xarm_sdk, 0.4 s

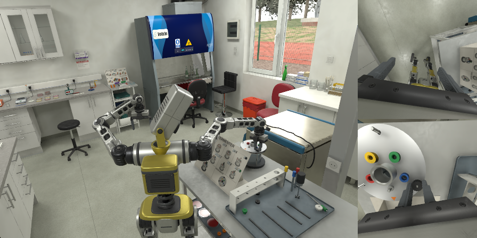R 386 -631 164, 0 0 -100, -75 -66 0, 25. L 407 165 373, 0 0 -100, 0 -100 0, 110. Base. Camera -976 -141 1004, 92 3 -39, 1 -100 -7
right.set_servo_cartesian([385.9, -631.0, 164.0, -180.0, 0.2, -48.8])
right.set_gripper_position(190)
left.set_servo_cartesian([406.6, 165.1, 373.3, 179.9, 0.0, 0.1])
left.set_gripper_position(850)
base.move(0.0, 0.0, 0.0)

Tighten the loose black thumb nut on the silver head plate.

right.set_servo_cartesian([387.1, -631.8, 164.0, -180.0, 0.2, -49.2])
right.set_gripper_position(306)
left.set_servo_cartesian([406.8, 165.0, 373.3, 179.9, 0.0, 0.1])
